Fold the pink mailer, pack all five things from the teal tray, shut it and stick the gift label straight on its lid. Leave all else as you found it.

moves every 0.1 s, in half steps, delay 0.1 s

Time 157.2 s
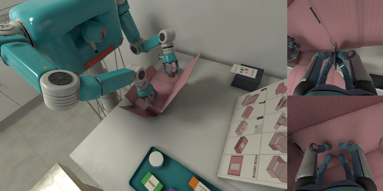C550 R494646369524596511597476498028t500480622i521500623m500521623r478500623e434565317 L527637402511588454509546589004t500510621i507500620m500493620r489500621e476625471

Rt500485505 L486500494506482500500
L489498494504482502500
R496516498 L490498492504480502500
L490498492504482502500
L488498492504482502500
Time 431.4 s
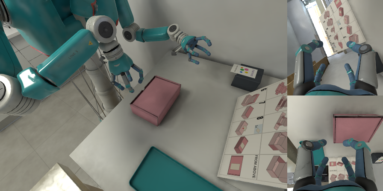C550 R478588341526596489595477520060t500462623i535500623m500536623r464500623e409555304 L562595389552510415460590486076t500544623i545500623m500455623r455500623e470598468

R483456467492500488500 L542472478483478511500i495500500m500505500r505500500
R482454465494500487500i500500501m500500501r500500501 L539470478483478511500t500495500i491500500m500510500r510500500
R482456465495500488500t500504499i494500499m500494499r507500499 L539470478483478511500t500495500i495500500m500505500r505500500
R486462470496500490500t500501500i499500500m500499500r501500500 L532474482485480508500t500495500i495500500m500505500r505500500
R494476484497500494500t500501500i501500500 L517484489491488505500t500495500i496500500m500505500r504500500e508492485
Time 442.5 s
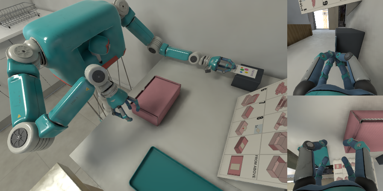C550 R473620330539591483591465522057t500465623i535500623m500535623r465500623e399595296 L611632401581500441459571442000t500505622i506500623m500494622r494500623e507627472

hold
L497492503m500532471r534500467
L496488504
L496486504
L496488504t500478483i469500472m500529475r532500471
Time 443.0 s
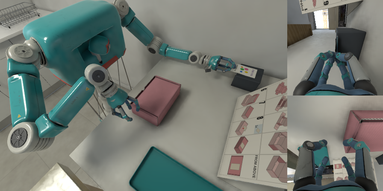C550 R473620330539591483591465522057t500465623i535500623m500535623r465500623e399595296 L610631402581500442459571442000t500505622i506500623m500494622r494500623e506627472

L499488501t500483488i474500480m500523483r527500479
L499488501
L497486503
L496488504t500482487r527500478
L497490503
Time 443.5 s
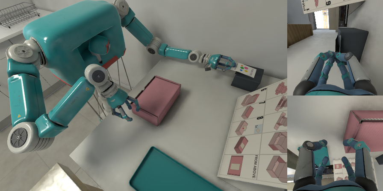C550 R473620330539591483591465522057t500465623i535500623m500535623r465500623e399595296 L610629402581499442459571442000t500506622i506500623m500494622r494500623e506628472

L496490501
L496490501
hold
Li474499480m499522484
hold
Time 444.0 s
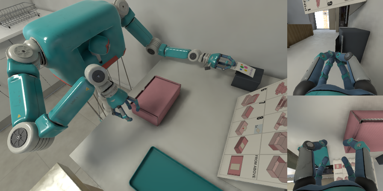C550 R473620330539591483591465522057t500465623i535500623m500535623r465500623e399595296 L610627402581499442459571442000t500506622i506500623m500494622r494500623e505628471

hold
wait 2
Le505498506
Li474499480m499522485r528499477
L499490501e504498507
L494476503e500500506
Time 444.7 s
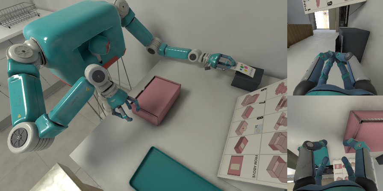C550 R473620330539591483591465522057t500465623i535500623m500535623r465500623e399595296 L610627402581499442459571442000t500506622i506500623m500494622r494500623e505628472

L494460505e496504504
L491446508e496504504
L486440505e496504501
L480444496
L472458485t500481486i474499480m499521485r528499476
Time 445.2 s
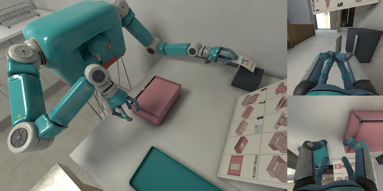C550 R473620330539591483591465522057t500465623i535500623m500535623r465500623e399595296 L607615403581500442459571442000t500506622i506500623m500494623r494500623e504629473

L466474472i474499480r528499476
L462486461i474499480m499521486r528499476
L461490457i474499480m499521486r528499476
L460490456i474499480m499521486r528499476
L461492454i475499480m499521486r528499476
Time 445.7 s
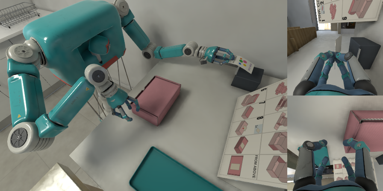C550 R473620330539591483591465522057t500465623i535500623m500535623r465500623e399595296 L598611394581499442459571442000t500506622i506500623m500494623r494500622e498632464

L462492456i475499480m499521486r528499476
L464490457i475499481m499521487r526500480
L462490459i475498481m499520487
L461492457i475498481m499520487
L464492460i475498480m499520486
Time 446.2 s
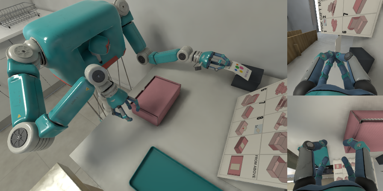C550 R473620330539591483591465522057t500465623i535500623m500535623r465500623e399595296 L587610381581499442459571442000t500506622i506500623m500494623r494500623e487634450

L473492470i475498480m499520486
L482494484i475498480m499520486
L492494494t500481485i475498480m499520486
Li475498481m499520487
L499496501i475498481m499520487
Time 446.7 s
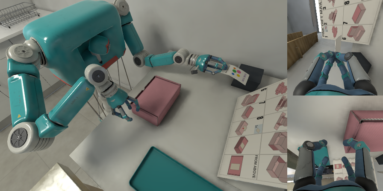C550 R473620330539591483591465522057t500465623i535500623m500535623r465500623e399595296 L583609376581499442459571442000t500506622i506500623m500494623r494500623e483633446

Li475498481m499520487
R499494501 L499496501i475498481m499520487
R499488501e500492500 L499488499i475498481m499520487e500490497
R499476501e499480501 L500476500i475498481m499520487e499476496
R499464501e499468501 L499462501i475498481m499520487e496464496
R499454501e500460503 L499454501i475498481m499520487e495458494
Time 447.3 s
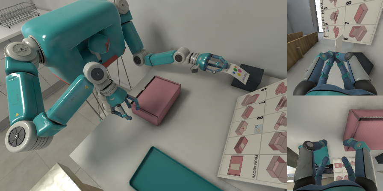C550 R473616330539591483591465522057t500465623i535500623m500535623r465500623e399591296 L583605376581499442459571442000t500505622i506500623m500494623r494500623e483629445

R499446501e501456501 L499446501i475498480m499520487e496454493
R500444500e501454501 L497444500i475498480m499520487e497454494
R499450501e500456500 L497450500i475498480m499520487e497456497
R499456501e499458501 L499456501t500480485i475498480m499520487e497458497
R499456501e499460501 L500456503i475497480m499520487e497458497
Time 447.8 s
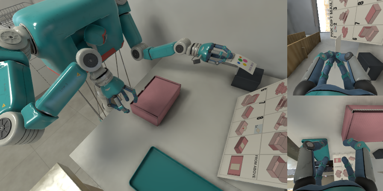C550 R473604330539591483591465522057t500465623i535500623m500535623r465500623e399581296 L583593376581499442459571442000t500505622i506500623m500494623r494500623e482619444

R497458500e499460501 L499458501i475497480m499519487e499458499
R499458501e499460501 L499458501i475497480m499519487e499458499
R499456501e499460501 L499456501i475497480m499519487e497458497
R499454501e500460500 L499454501i475497481m499519488e497458497
R499458501e499462501 L499458501i475497481m499519488e499460499
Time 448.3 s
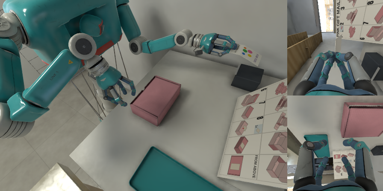C550 R473593330539591483591465522057t500465623i535500623m500535623r465500623e399570297 L583582376581499442459571442000t500505622i506500623m500494623r494500623e481607443

R499460501e499462501 L499460501i475497481m499519488e499460499
R499458501e500460500 L499458501i475497481m498519488e499458499
R499454501e500458500 L497454500i475497481m498519488e499458499
R499456501e500460500 L497454500i475497481m498519488e497458497
R499458501e499462501 L499458501i475497481m498519488e497458497
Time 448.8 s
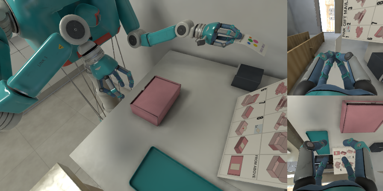C550 R473582330539591483591465522057t500465623i535500623m500535623r465500623e399559297 L583571376581499442459571442000t500505622i506500623m500494623r494500623e481596443

R499464501e499464501 L499464501i475497481m498519488e497458500
R500472500e497470503 L499472501i475497481m498519488e497464500
R499482501e499484501 L499482501i475497481m498519488e497478500
Li475497481m498519488
Li475497481m498519488
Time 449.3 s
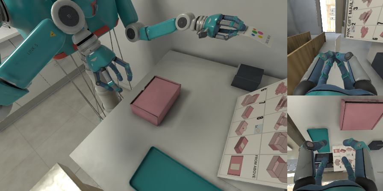C550 R473575330539591483591465522057t500465623i535500623m500535623r465500623e398551297 L583565376581499442459571442000t500505622i506500623m500494623r494500623e480586443

Li475497481m498519488
Li475496481m498519488
Li475496481m498519488
Li475496481m498519488e507502507
Li475496481m498519488e517506522
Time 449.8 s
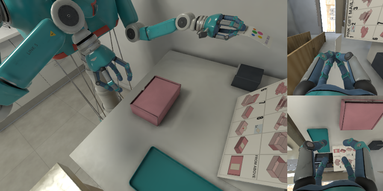C550 R473575330539591483591465522057t500465623i535500623m500535623r465500623e398551297 L583564376581499442459570442000t500505622i506500623m500494623r494500623e480586443

Lt499480484i475496480m498519487e524508532
R499496501 Li475496480m498519487e528506537
Li475496481m498519488e531502537
Li475496480m498519488e532500538
Li475496480m498519488e535498538
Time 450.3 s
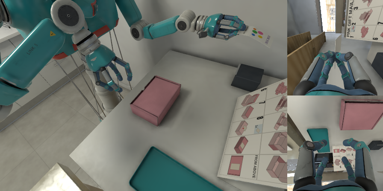C550 R473575330539591483591465522057t500465623i535500623m500535623r465500623e398551297 L583564376581499442459571442000t500505622i506500623m500494623r494500623e488588453

L496498501i475496481m498519488e530498535
L482504501500500503500i475496481m498519488e506504522
L465512500501500504500i475496481m498519488e480514508
L446520495503500503500i475496480m498519487e456522499
L437528493504498504500i475496480m498519487e444524495
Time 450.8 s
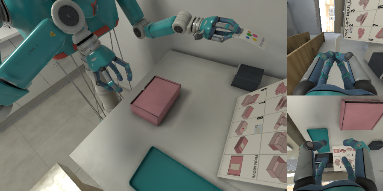C550 R473575330539591483591465522057t500465623i535500623m500535623r465500623e398551297 L576568375581502442458570443000t500505622i506500623m500494623r494500623e487590457

L431528493i475496481m498519488
L431526493503498506500i475496481m498519488
L431526493503500506500i475495481m498519488
L432528491504500504500i475495481m498519488
L434528493504498504500i475495481m498519488e438510497
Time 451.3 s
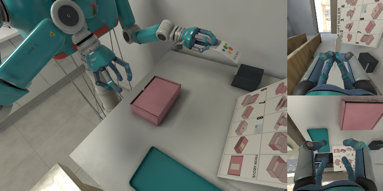C550 R473575330539591483591465522057t500465623i535500623m500535623r465500623e398551297 L559576374582507443455570444000t500505622i506500623m500494623r494500623e473595456

L434528493504498504500i475495481m498519488e451510509
L432528494503500506500i475495481m498519488e465510521
R501498501 L432528494503500506500i475495481m498519488e473510524
R511504506500500503500 L434528496504498504500i475495481m498519488e471508521
R525510510501500504500 L434530496504498504500t499479484i475495481m498519488e465508518
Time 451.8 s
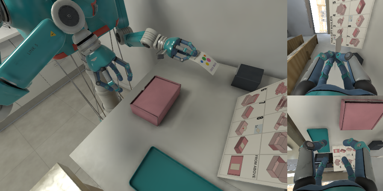C550 R473575330538591483591465522057t500465623i535500623m500535623r465500623e398551297 L541585372582513444452570446000t500505622i506500623m500494623r494500623e460598459

R538516512501500507500 L434530496503500506500t499479484i475495481m498519488e465506515
R545522516502500509500t500499500i501500500m500501500r499500500 L432530494503500506500t499479484i475495481m498519488e471504519
R547522516504500510500 L432530494503498506500t499479484i475495481m498519488e474504516
R549524515504500510500 L431532495504498504500t499479484i475495481m498519488e481504518
R550524516502500509500 L432530494504500504500t499479484i475495481m498519488e484502515
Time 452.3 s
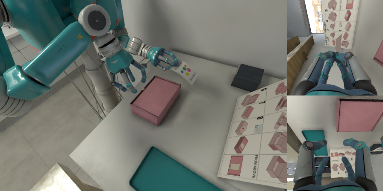C550 R486582334530594485594473521058t500464623i536500623m500535623r464500623e411552304 L521595370582519446449569448000t500505622i506500623m500494623r494500623e450599465

R550526519502500509500i501500500m500501500r499500500 L434528493504500504500t499479484i475495481m498519488e490502512
R550524519502500509500 L432530491503498506500t499479484i475494481m498519488e481500506
R547524516502500509500t500499500i501500500r499500500 L432530491503498506500t499479484i475494481m498519488e480498502
R548524513504502507500 L434532490t499479484i475494481m498519488e489498502
R549526515502502509500i501500500m500501500r499500500 L440538490503500503500t499479484i475494481m498519488e503502503
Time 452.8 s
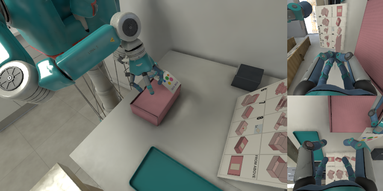C550 R499590338522597488596481520060t500463623i536500623m500536623r464500623e424551313 L503604368581524447447568449000t500505622i506500623m500494623r494500623e446599466

R549524518502500509500 L447546486503500503500i475494480m498519487e512502495
R549524518504500510500t500499500i501500500m500501500r499500500 L454548482i475494480m498519487e519500488
R545530516504500507500 L468536483i475494480m498519487e515498487
R539534519503500506500 L482520489t499479484i475494481m498519488e505498490
R529540520501500504500 L490506495t499479484i475494481m498519488
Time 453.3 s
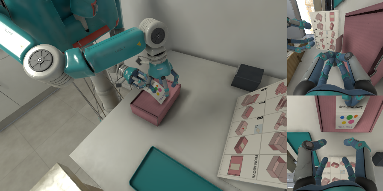C550 R512599343513599491598489519061t500462623i537500623m500537623r463500623e436549326 L493615364581526448446568450000t500505622i506500622m500494623r494500623e449599464

R520544519500500503500 Lt499479484i475494481m498519488
R510548520 Li475494480m498519487
R503546521 Lt499479483i475494480m498519487
R499538517 Lt499479483i475494480m498519487
R499522511 Lt499479483i475494480m498519487
